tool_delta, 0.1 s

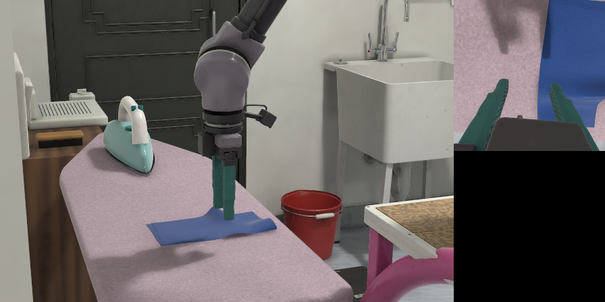R -5 437 1197, 0 100 0, -29 0 96, 50. Camera 1384, 0 27 96, 100 0 0

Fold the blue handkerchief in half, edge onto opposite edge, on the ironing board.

R499513499500500500500
